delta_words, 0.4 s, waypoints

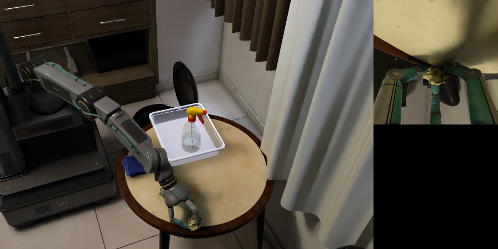R 40 1155 732, 52 71 -48, 85 -36 40, 39, tips 0 -28 145, 24 12 145, -24 13 145. Camera 1666, 1 69 73, 100 -2 0

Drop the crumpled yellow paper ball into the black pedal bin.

R left 24 up 41 away 22 tipaway 1 tipleft 1 close 15t500506498i492498498m509495496
